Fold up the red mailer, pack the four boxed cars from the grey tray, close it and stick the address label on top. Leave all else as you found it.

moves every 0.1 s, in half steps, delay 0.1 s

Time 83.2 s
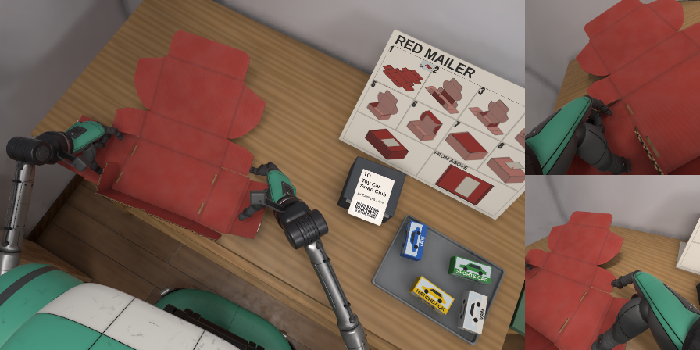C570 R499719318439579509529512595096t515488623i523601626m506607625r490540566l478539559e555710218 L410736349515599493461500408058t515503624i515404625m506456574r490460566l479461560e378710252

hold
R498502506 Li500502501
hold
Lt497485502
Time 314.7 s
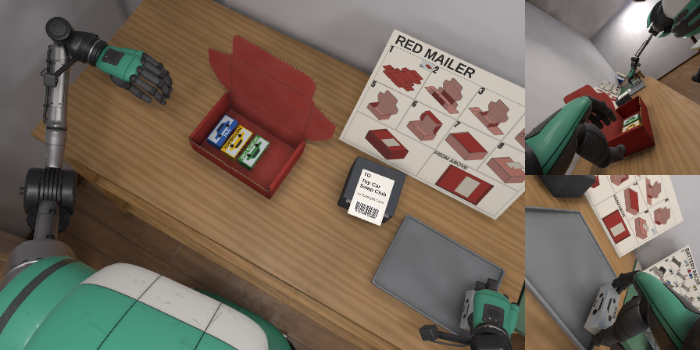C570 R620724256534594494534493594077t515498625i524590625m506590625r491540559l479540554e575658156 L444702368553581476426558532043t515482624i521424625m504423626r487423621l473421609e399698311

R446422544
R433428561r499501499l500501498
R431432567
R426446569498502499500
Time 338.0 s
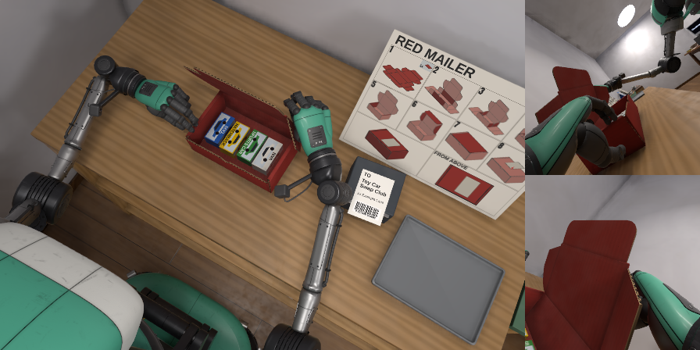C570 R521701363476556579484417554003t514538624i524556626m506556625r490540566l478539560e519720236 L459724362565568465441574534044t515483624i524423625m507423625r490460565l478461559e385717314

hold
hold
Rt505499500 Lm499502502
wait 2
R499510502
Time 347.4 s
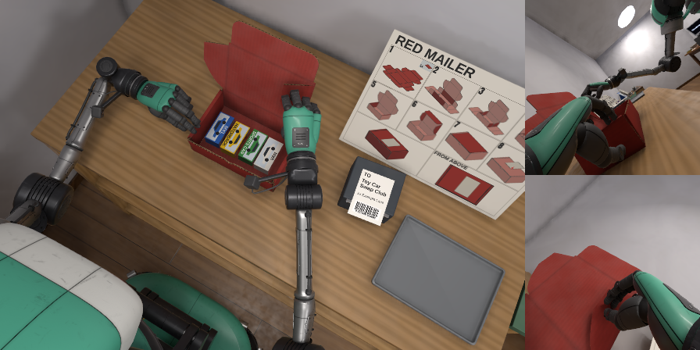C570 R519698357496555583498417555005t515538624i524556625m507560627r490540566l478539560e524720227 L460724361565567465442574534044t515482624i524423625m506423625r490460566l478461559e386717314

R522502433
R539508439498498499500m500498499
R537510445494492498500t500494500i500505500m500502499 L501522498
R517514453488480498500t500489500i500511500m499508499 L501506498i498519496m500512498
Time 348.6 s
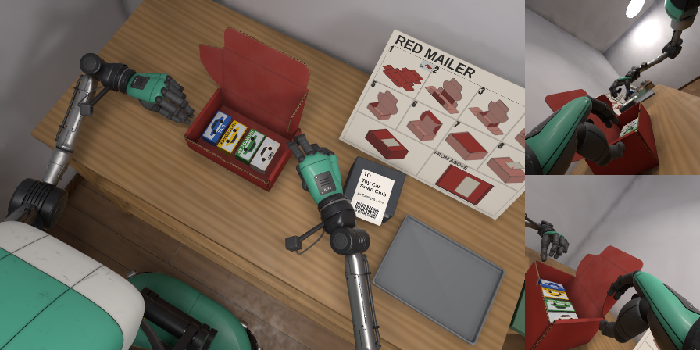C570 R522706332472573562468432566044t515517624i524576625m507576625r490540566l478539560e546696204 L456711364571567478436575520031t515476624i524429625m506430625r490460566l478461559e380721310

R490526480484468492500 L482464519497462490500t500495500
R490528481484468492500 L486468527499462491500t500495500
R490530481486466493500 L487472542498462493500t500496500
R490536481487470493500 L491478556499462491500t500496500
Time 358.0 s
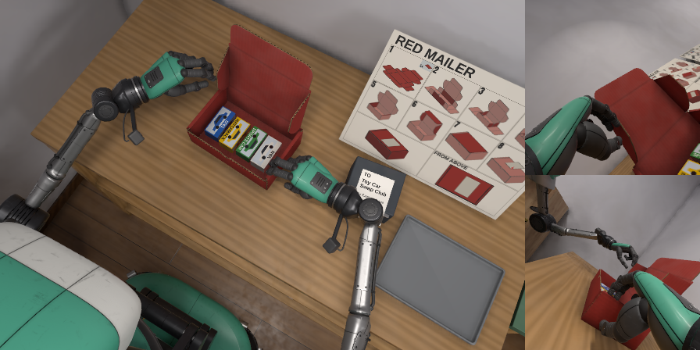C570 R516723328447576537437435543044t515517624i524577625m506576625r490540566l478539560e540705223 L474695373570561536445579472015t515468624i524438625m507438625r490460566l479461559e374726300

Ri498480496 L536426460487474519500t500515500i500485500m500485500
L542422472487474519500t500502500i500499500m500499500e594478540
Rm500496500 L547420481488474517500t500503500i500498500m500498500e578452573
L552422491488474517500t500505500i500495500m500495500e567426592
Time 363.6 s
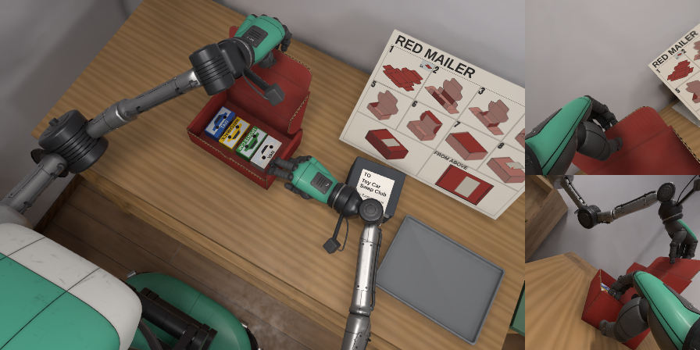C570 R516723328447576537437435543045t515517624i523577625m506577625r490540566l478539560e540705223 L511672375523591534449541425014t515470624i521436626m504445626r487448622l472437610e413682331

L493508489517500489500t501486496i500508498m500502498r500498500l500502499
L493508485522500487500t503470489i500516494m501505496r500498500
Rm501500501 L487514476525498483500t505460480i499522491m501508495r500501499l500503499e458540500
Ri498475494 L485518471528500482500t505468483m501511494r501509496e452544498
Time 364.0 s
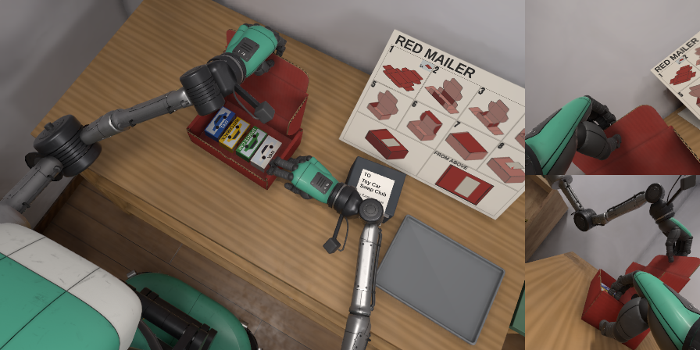C570 R516723328447576537437435543045t515517624i523577625m506577625r490540566l478539560e540705223 L509672372531584545453555431000t515461622i521445623m504447625r487445622l472438609e407689331

L484526469528500480500m500513493r502510495l501504499e450548493
L485534471528500480500
L487544476526498480500t505471484
L491556484526498482500t504479490i501510496m504510495r501507497l501502500
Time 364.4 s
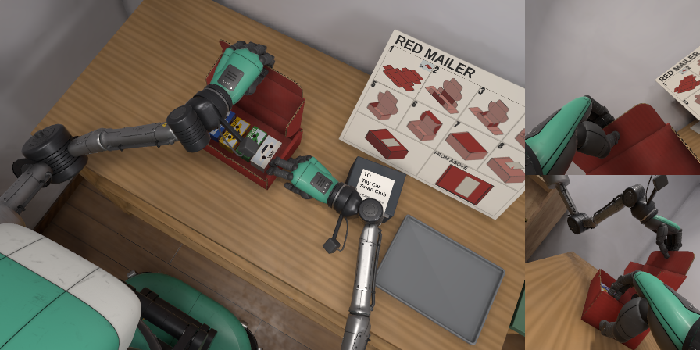C570 R515723328447576537437435543045t515517624i523576625m507577626r490540566l478539560e540705223 L504674365543564563463576447000t514458621i519445623m501446625r487445622l472438609e397698330

Rm500499501 L494570487523498483500t501494498i500503499m501503499r500502499l500501500
L497580490520498486500t500502501i500500499m501500500r500501500l500499500
Ri499476495m500498500 L499576496517498487500t500504501i499500499m499501499r500499500l499497500e473538475
L502560501515498488500t501503500i500499500m500500499r500498500l500496500
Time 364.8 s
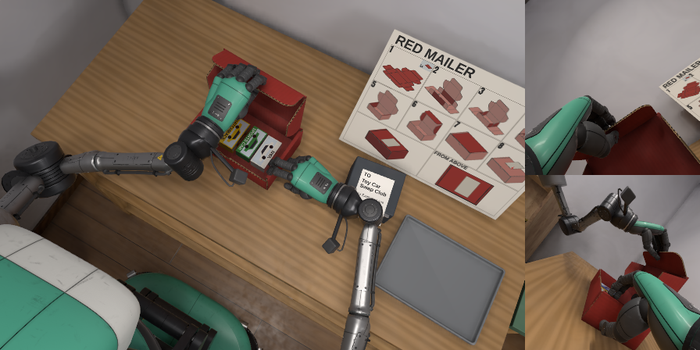C570 R515723328447576537437435543045t515517624i523576625m507578626r490540566l478539560e540705223 L502683362549550572471587459001t514460622i519444623m501443626r487444622l472438609e389706325

L502550505510500491500t501502500i500498501m500500499r500497500l500496500
R500536500m500496500 L503542510506500496500t501506500i500493501m501496498r500492500l500494500
Rm499495499 L505530510503500499500t501508501i501490501m502495498r500491499l500497500
Lt501508502i502489501m503497498r501494499
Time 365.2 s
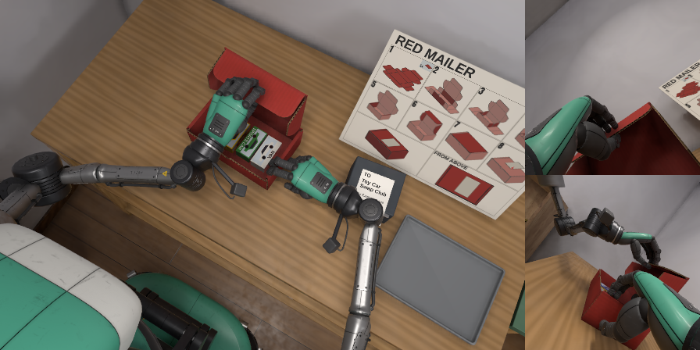C570 R516723328447576537437435543045t515517624i524576625m507579626r490540566l478539560e540705223 L502690361552540576477592467014t515466622i519437624m501435626r487438622l472432609e387709322

L506512508t500505501i502491501
Rm500495499 Lt500502501i502494501m503503499
Li501500501m503505499r500501500
Li500505500m502506499
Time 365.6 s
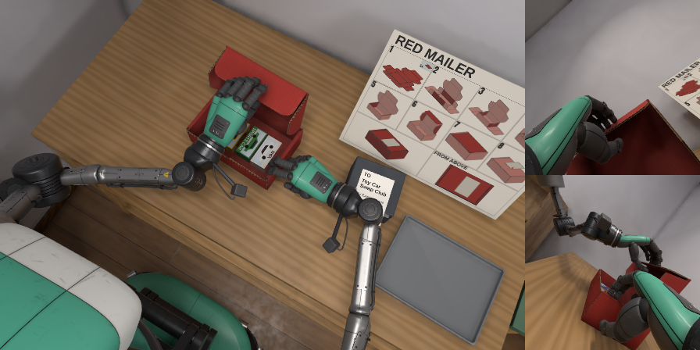C570 R515723328447576537437435543045t515517624i524576625m507577625r490540566l478539560e540705223 L502690362552540576477592467028t515472624i522427626m504430625r488433622l472432609e387709322

Rm499495500 Li499507500m501507499
Li499506500m501507499r500502500
Ri498477496m499494500 Lm500508499r500501500
Rm500494499 Li500504499
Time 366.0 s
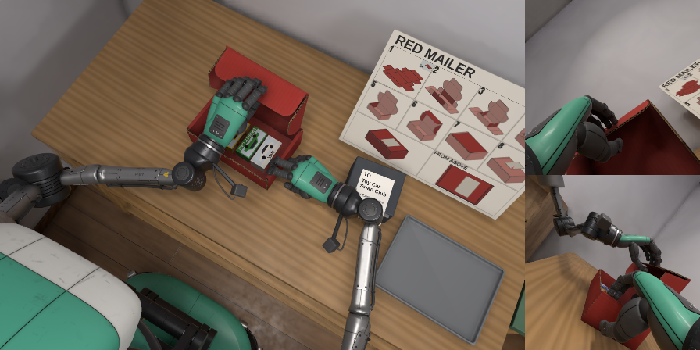C570 R515723328447576537437435543045t515517624i524575625m506577626r490540566l478539560e540705223 L502690362552540576477592467024t515472624i521433626m506432626r488435622l472432609e387710322

Li500504499m500507498
Ri498478495 Lm500507498
hold
hold
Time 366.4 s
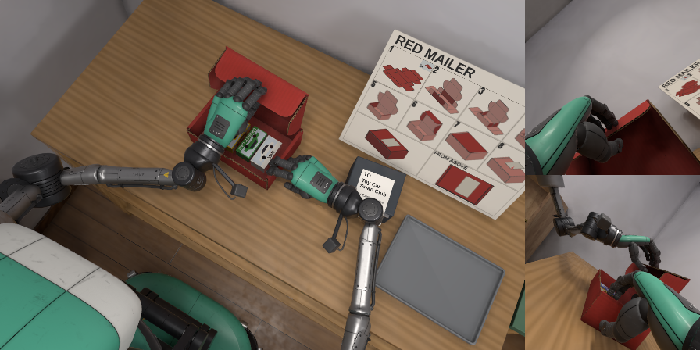C570 R515723328447576537437435543044t515517624i524575626m506577625r490540566l478539560e540705223 L502690362552540576477592467022t515472624i521435625m505434625r488435622l472432609e387710322

hold
Ri497479495 L506498508t500502500i500498500m499503498r500497500l500498500
L507488511495498502500t500503500i500497500m499502498r500496500l500497500
Ri498480496m499494499 L512482521487498508500t500508500i500490500m499495499r500491500l500492500
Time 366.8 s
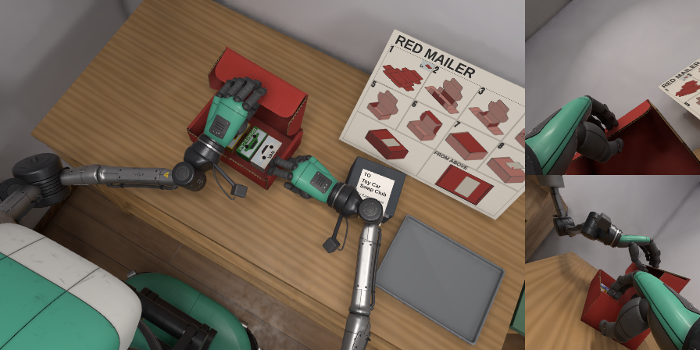C570 R515723328447576537437435543044t515517624i523575625m506577625r490540566l478539560e540705223 L502689362552540576477592467023t515473624i521435625m505435625r488433622l472431609e388709322

L519486530478500515500t500502500i500495500m499498499r500498500l500498500
Rm500494499 L525494537472500520500t500506500i500493500m499493500r500495500l500495500
L526506535469500521500t500509500i500491500m499488500r500491500l501493500e531468522
Ri498481496 L521520529469500521500t500515500i500486500m500483500r500487500l500485500
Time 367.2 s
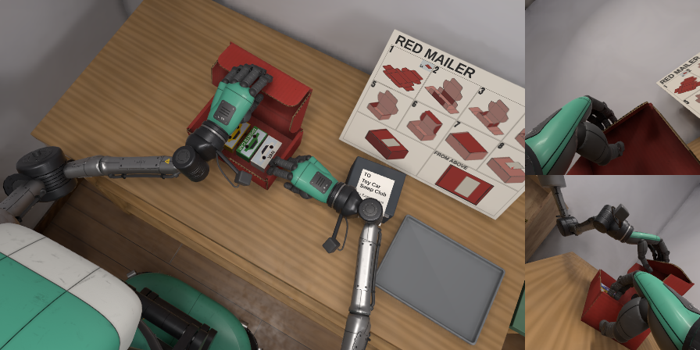C570 R515723328447576537437435543044t515517624i523575625m506577625r490540566l478539560e540705223 L505687366547556569469583454036t515479624i521426625m503428624r488427622l472425609e394704326

L514530520469500521500t500517500i500482500m500478500r500485500l500484499
L503538503469500521500t500518500i500479499m501475498r500483500l500484496
Ri499481496 L490542486469500521500t500518499i500481498m501473497r500481499l500487495
Ri499482496 L475528468469502521500t500514499i500484496m501479497r500487499
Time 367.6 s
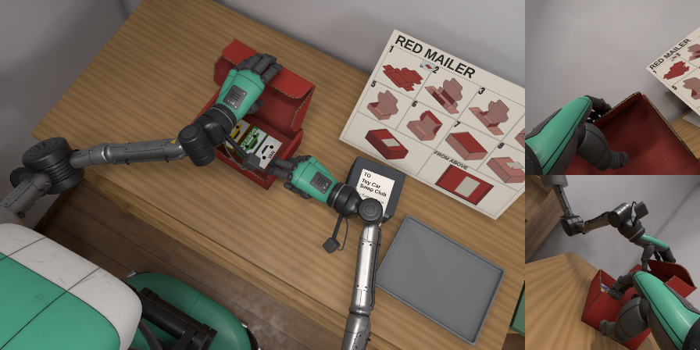C570 R515723328447576537437435543044t515517624i523575625m506577625r490540566l478539560e540705223 L506692367538574556458567439086t515500625i521399624m504398623r487402621l473405607e397701327

L466512454468500523500m501487498r500491499l499493497e495488509
L460498445467500522500i500502500m500496500
Ri499482497 L461494443467500522500t500496501i500512505m500505503r500503502l500501501
L464500451467500522500t500491503i500517507m500513505r500507503l500501501
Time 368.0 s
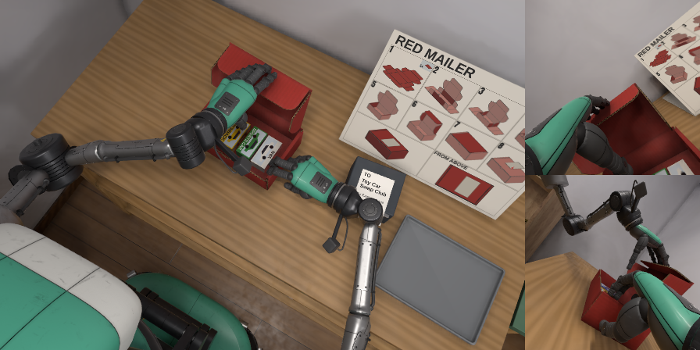C570 R515723328447576537437435543044t515517624i523575625m506577625r490540566l478539560e540705223 L498692356528588539450548428096t515511623i521385620m505380621r488386619l472397603e396699329

Rm500493499 L471508462468498523500t500488503i500518507m500515505r500508503
Ri499482497 L480514474471498521500t500489502i499515505m499515504
L485518482474500518500t500492501i499511503m499515504
L494522494t500494500i500507501m499515504
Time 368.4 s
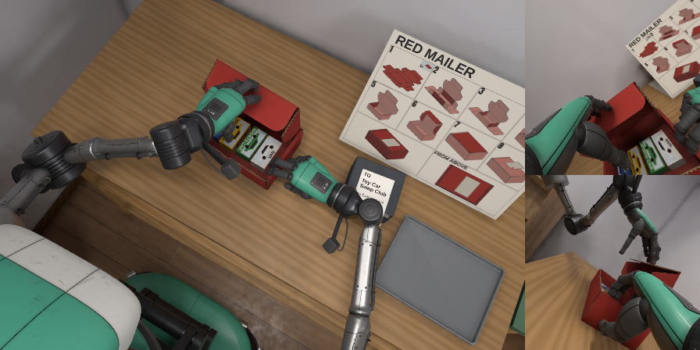C570 R515723328447576537437435543044t515517624i524576625m506577625r490540566l478539560e540705223 L492690347517595525446530422090t515497627i521402626m505383622r488394622l472399604e399697329

Ri499483497 L499522502488498509500t500495500m500515504r500501500
Lt500513497i500494498m500515503r500504499
Lm499515503
Lt500513498i500494499m499513503
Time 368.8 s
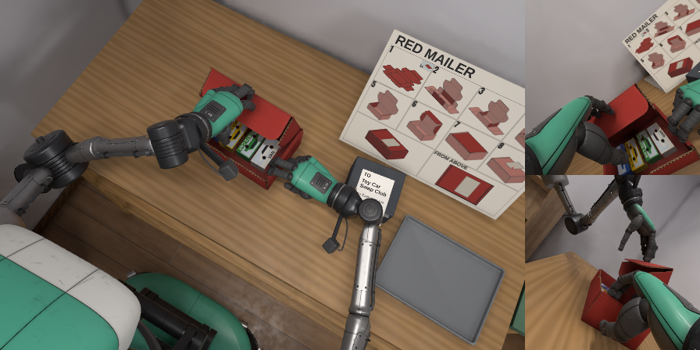C570 R515723328447576537437435543045t515517624i524576625m506577625r490540566l478539560e540705223 L491690346515596522445527421086t515499626i521403626m505393623r488397622l472399604e400697329

Ri499483498 Lm499510503
Rm500492499
Lm500503501
Lm500500501
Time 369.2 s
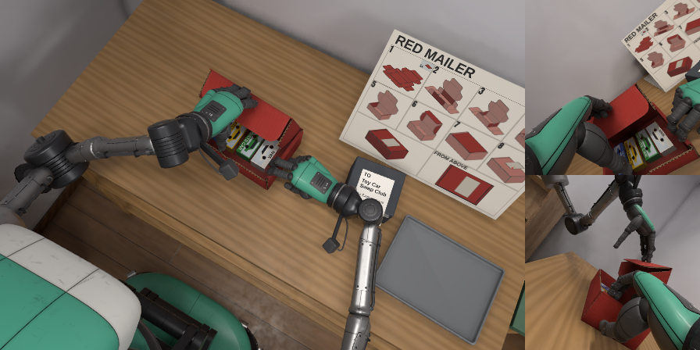C570 R516723328447576537437435543045t515517624i524576626m507577625r490540566l478539560e540705223 L491690346515597521445526421093t515508624i521394624m504404626r488398621l472399604e400697329

Ri498483497m499492498 L504508512t500501500m500497501r500499500l500499500
L504490512i500506502m500496500
L511478523500498500500t500502500i500504502m500492500r500497500l500498499
L521476535513498492500i500499500m500493500
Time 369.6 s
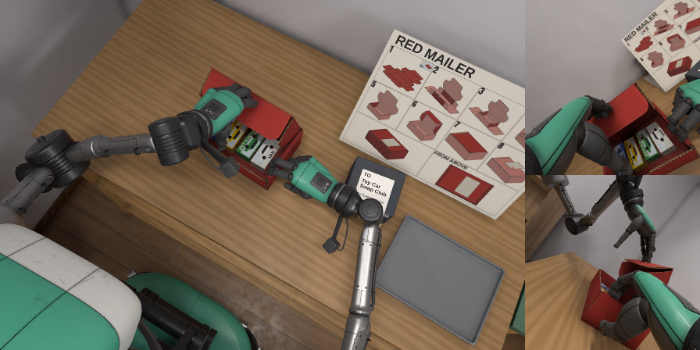C570 R516723328447576537437435543044t515517624i524576625m506577625r490540566l478539560e540705223 L492688347515597521445525420095t515509624i521399626m504399626r488397621l472399604e402695330

L534488553522498485500i500497499m500495499e492494506
Rm500492499 L546500567528498480500e489498502
Ri499484497 L544526562520498486500
L527556537506498496500
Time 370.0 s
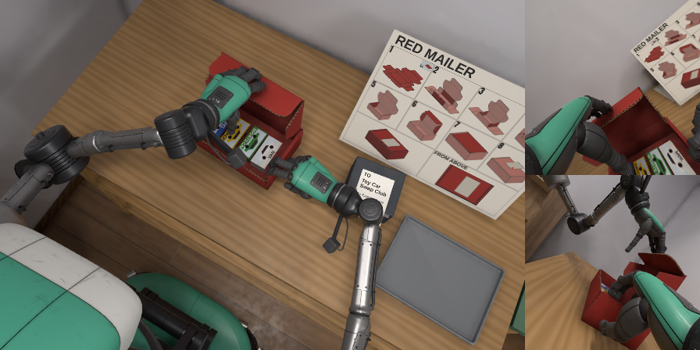C570 R515723328447576537437435543044t515517624i524576625m506577625r490540566l478539560e540705223 L498686357523591535449542425096t515510623i521396625m504395625r488395621l472397603e400695330

L506560502490500505500m500501500
L485536476478500513500
L477510464472500518500
L477504462471500521500
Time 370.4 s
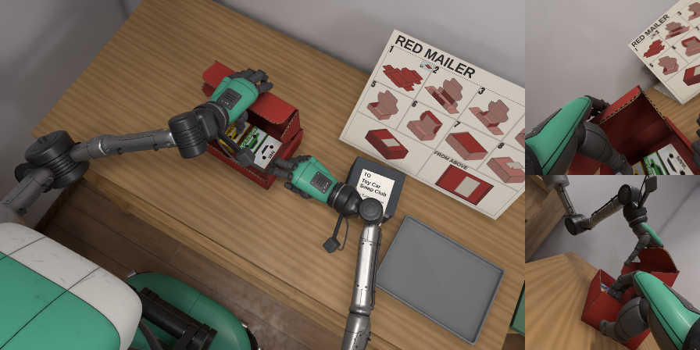C570 R515723328447576537437435543045t515517624i524576625m506577625r490540566l478539560e540705223 L497694354517595524447530421096t515510623i521395624m504395625r488395621l472397603e401697329

Ri498484498m499491499 L481504470472500520500i500502501
L487504478478500515500
L493504489485500512500
Ri499484498 L499504497i500502501
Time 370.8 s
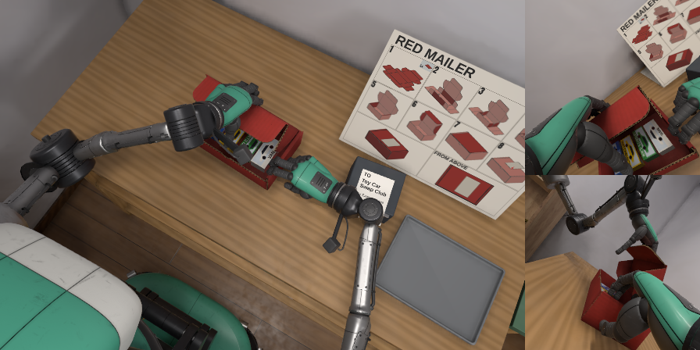C570 R515723328447576537437435543045t515517624i523576625m506577625r490540566l478539560e540705223 L493695348507599510444513418096t515510623i521396625m504395625r488395621l472397603e404695329

hold
hold
Rm500490498 L497506501492500504500t500497501m500501500r500506500l500504502
L492508497487498508500t500488503i500506502m500504501l500505503
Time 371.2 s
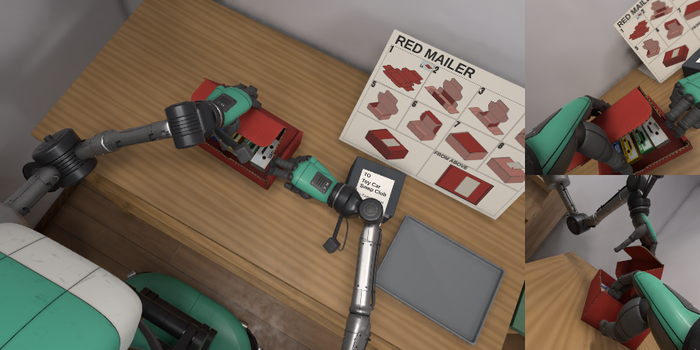C570 R516723328447576537437435543045t515517624i524577625m506577625r490540566l478539560e540705223 L492695348504600506444507417096t515509624i521396625m504395625r488398621l472399604e405695329

L488510492478498513500t501475504i500513503m500508501
Rm500490498 L485512488475500517500t501473503i499515503m500508501r500505501e514488503
L485518488472500520500t500484502i499512503r500505501e510480508
L488524492472500520500t499489501i499515504m500509501r500507501e505478510
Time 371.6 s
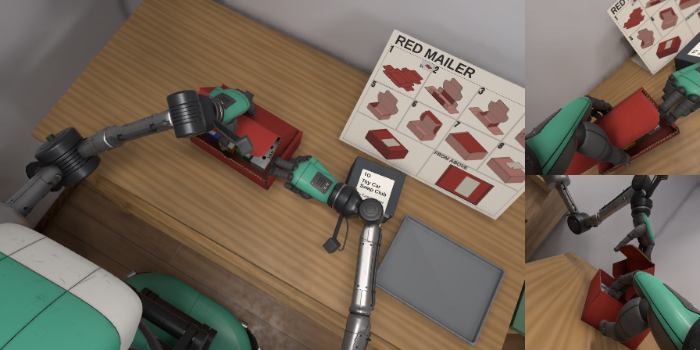C570 R516723328447576537437435543045t515517624i524577625m507577625r490540566l478539560e540705223 L489696344496600493444492418085t516497627i522396625m504395625r488399621l472402605e407693329

L496526501486498510500t498489501r500506501e495490507
Rm499489498 L503528510503498497500t498490501i499511503m500507501r500503501
L508536518519498488500t497494501i499506502m500504501r500501500
Ri499483497 L512544521524498485500t498496501i500502501m500501500r500499500
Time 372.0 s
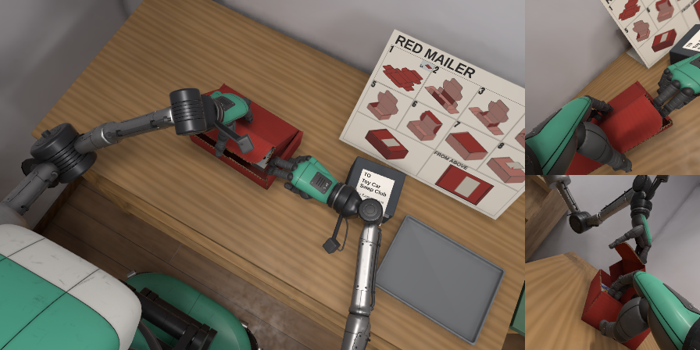C570 R515723328447576537437435543045t515517624i523577626m506577625r490540566l478539560e540705223 L489699344498600495444495417090t515504625i521399626m505398626r488402622l472402606e404693330

Rm500489498 L514548526522498487500
L516548531513498492500
L520546539500498500500
L523538542490500505500t501491502i499504501m499502501
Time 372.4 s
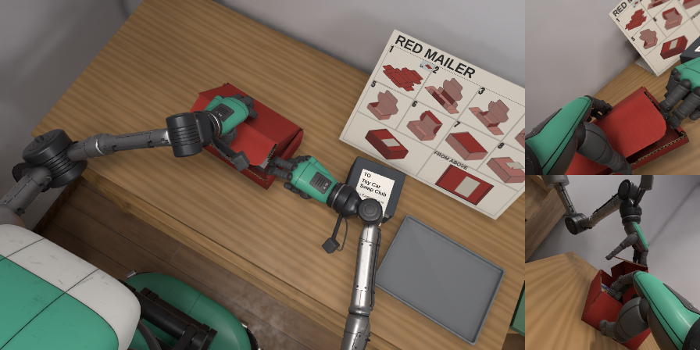C570 R515723328447576537437435543044t515517624i524576625m506576625r490540566l478539560e540705223 L492705349505600508445509417096t514508624i522397625m505396625r488399621l472402606e399697329

L521530537487500508500
L517528529
L511532517500500500500
L504538506511500493500t499494501i500504501
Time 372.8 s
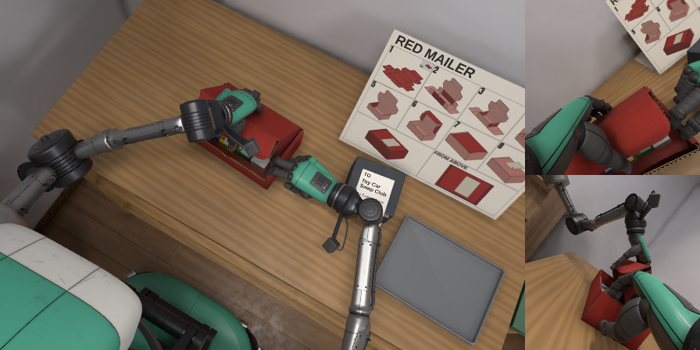C570 R515723328447576537437435543044t515517624i524576625m506576625r490540566l478539560e540705223 L495709354504600506444507417092t515504625i521397625m504396625r488400621l472402606e402697329

L497542497517500489500
Rm500490499 L496540494517500489500
L497532497508500494500
Ri499485498
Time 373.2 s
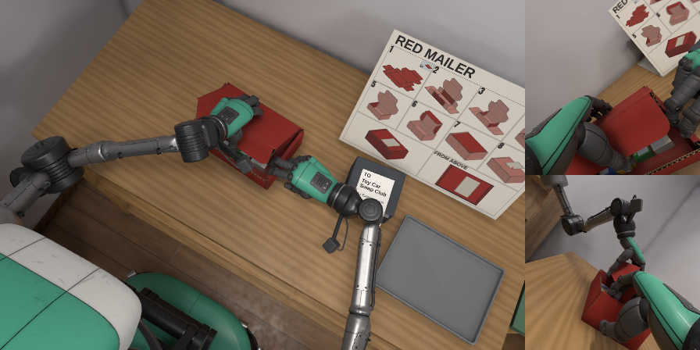C570 R515723328447576537437435543044t515517624i524576625m506576625r490540566l478539560e540705223 L494713353512598517445521419092t515503625i521397625m504396625r488399621l472402606e395702327

Lt498496501m501503501
hold
hold
L502516505
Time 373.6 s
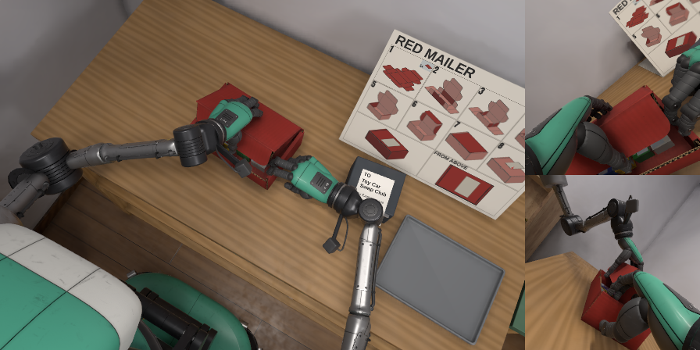C570 R516723328447576538437435543044t515517624i524576625m506576625r490540566l478539560e540705223 L494713353512598517446521419093t515504625i521397625m504396625r488399621l472402606e395702327

R501528498
R503514497i498485497
R512498491 L504518508492500504500
R525482483m500491498 L507518511488502509500
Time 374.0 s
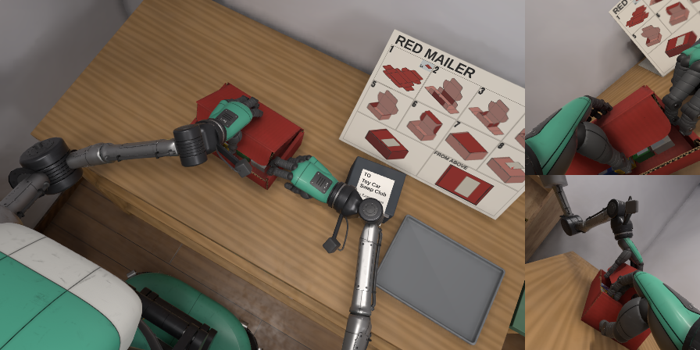C570 R516722328448577536436437544041t515517624i523573625m506574626r490540566l478539560e541704222 L494714353512598517445520419093t514504625i521397625m505396625r488399621l472402606e395702327

R539464467495502496500i499489498m500493498e525470466 L507518509485502512500
R545446452495508496500i500494499m500496498e530460445 L504518506483502511500
R540446448494518494500i501508502m500506501 L501522503483502511500
R526458456490528492500i501513503m500509502 L501526503483500511500i501506502m500503500r500501500
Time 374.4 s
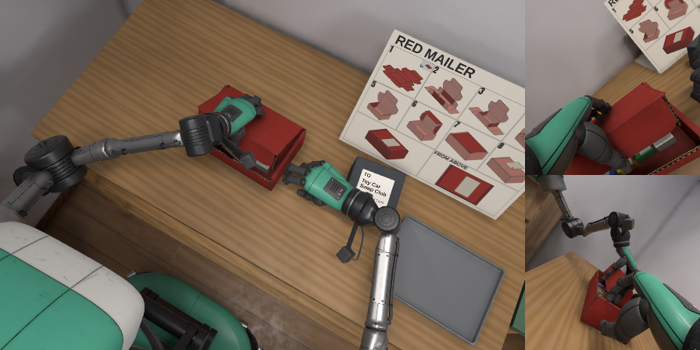C570 R524712318455581537438441552037t515517624i523567624m506571624r490540566l478539560e546698212 L495714354507599509443511418094t514504625i521395624m504394625r488399621l472402606e398700328

R518472466488532492500i501512502 L503528503486500510500
R513478475489534490500 Lt501496501i500506502r500503501
R509480480489534490500
R509482482488534492500
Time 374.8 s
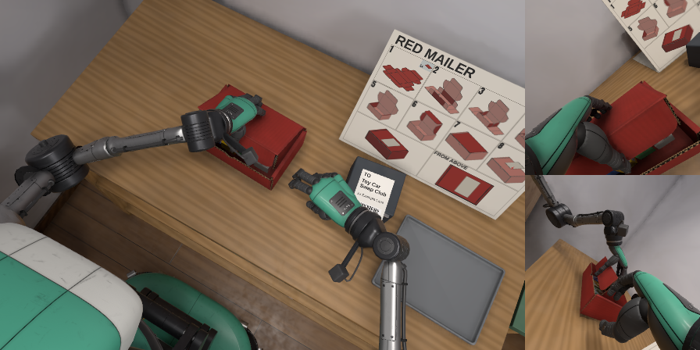C570 R527708313468586540447449568044t515517624i523576626m506576626r490540566l478539560e549687197 L495715354506600508443510418096t514505625i520394624m504393624r488398621l472402606e399700328

R508484484490532492500
R507488487492526493500
R505494493495516496500
R503500499496508499500
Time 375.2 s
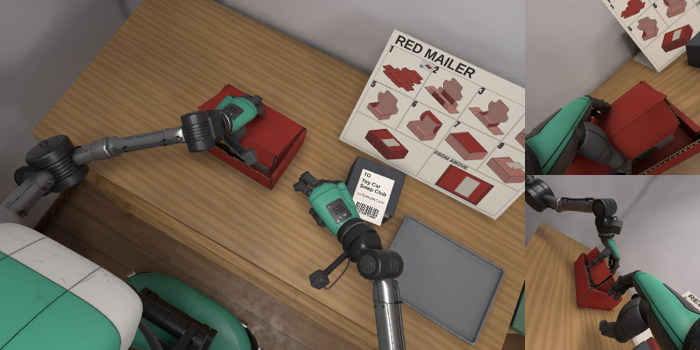C570 R528705310480590540458456579044t515517624i524576626m506576626r490540566l478539560e550677190 L495715354506600508443510418096t515505625i520394624m504393624r487398621l472402606e399700328

L501526503488500509500
R503504503500500500500
hold
L500526500
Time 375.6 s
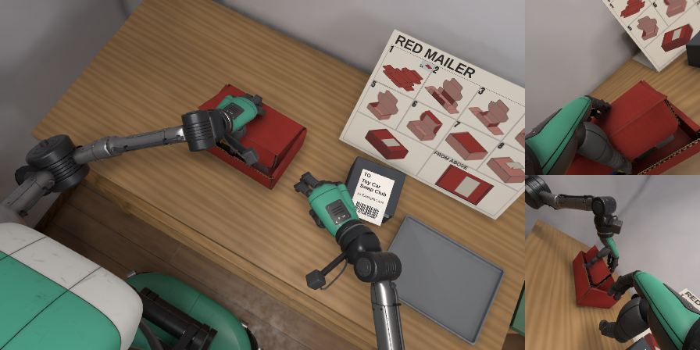C570 R528705310480590539459456580044t515517624i524576626m506576626r490540566l478539560e550676189 L495715354505600507443509418096t515505625i520394624m504393624r487398621l472402606e399700328

hold
hold
hold
R503504503
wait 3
R499502521501494503500
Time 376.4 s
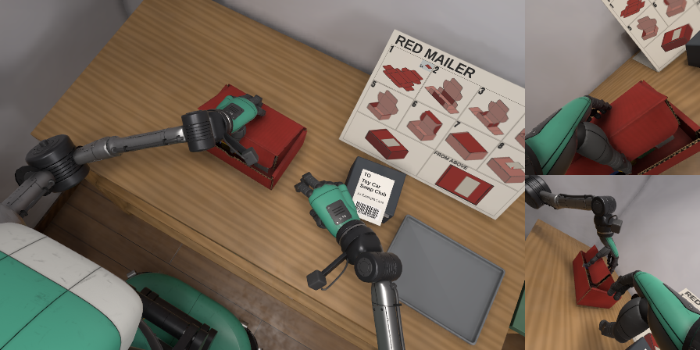C570 R529705310480590539459456580044t515517624i524576626m506576626r490540566l478539560e550676189 L495715354505600507443509418096t515505625i520394624m504393624r487398621l472402606e399700328

R496500541503486503500
R494496564505478504500
R491494578506474506500
R489494585508472507500e489554615
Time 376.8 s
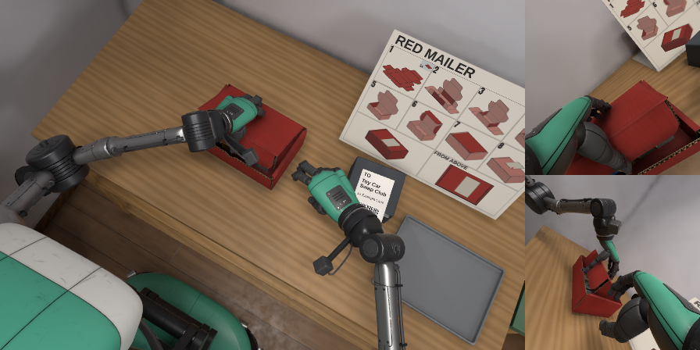C570 R527704320472588539450452572044t515517624i524576626m506576626r490540566l478539560e550689204 L495715354505600507443509418096t515505625i520393624m504393624r487398621l472402606e399700328

R489496585508470507500e483536617
R485498584508472507500
R477506577506474506500
R467520550505482504500
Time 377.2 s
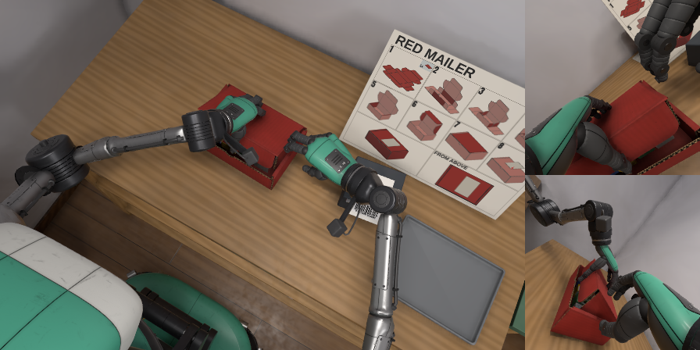C570 R522704338459584536439445557044t515517624i524576626m506576626r490540566l478539560e545695227 L495715354505600507443509418096t515505625i520393624m504393624r487398621l472402606e399700328

R463534521
R471544498502498501500
R483546489
R491544488500500500500 Lr500502501
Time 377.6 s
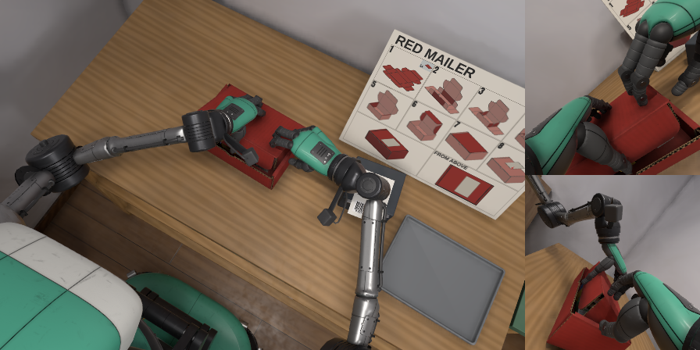C570 R516710338458583537438444555045t515517624i523577626m506576626r490540566l478539560e543699229 L495716354505600507443508418096t515507625i520394624m504393624r487399621l472402606e399700328

R493538489
R494526494 Lt500489502i501508502r500502500
hold
Ri501497499 Lt500486503i500508503m500507502
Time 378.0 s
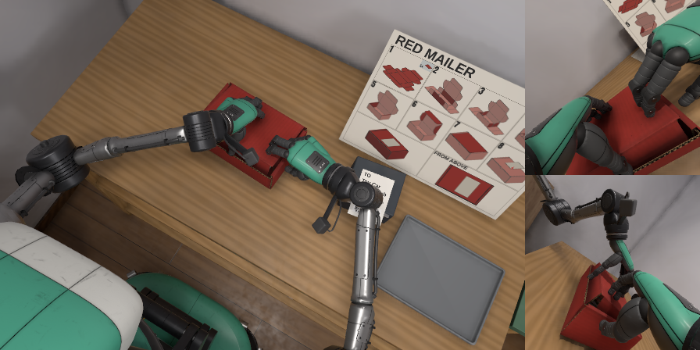C570 R515715336458583537438444555045t515517624i523579626m506576626r490540566l478539560e542701226 L495717354504600506443507418096t515509624i521396624m504393624r487400621l472402606e399700327

Ri501496499 Lt500485503i500509503m500507502r500502500
Lt500484503m500508502r500503500
Ri501495500 L501504503t500486503i500508503m500507502r500501501
L500492500t500493501i500504501m500505501r500497501l500497499
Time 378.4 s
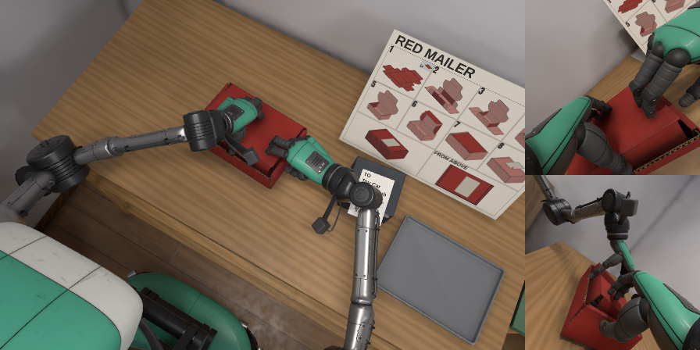C570 R515715336458583537438444555045t515517624i524578625m506576626r490540566l478539560e542701226 L495716354504600505443506418096t515508624i520397625m504393625r487402622l472402605e399700328

R500510500i500495500 L501474498t500501500i501499500m500502501r500493500l500495497
R496520499498504499500i500495500 L501452498t501505498i501496498m500499500r500492499l500495497e512474513
R492528497 L485438507500508500500t500502500i500500499m500504500r500502499l500501500
R493532495501504498500 L457436525503522497500t500483503i500505501l499501500
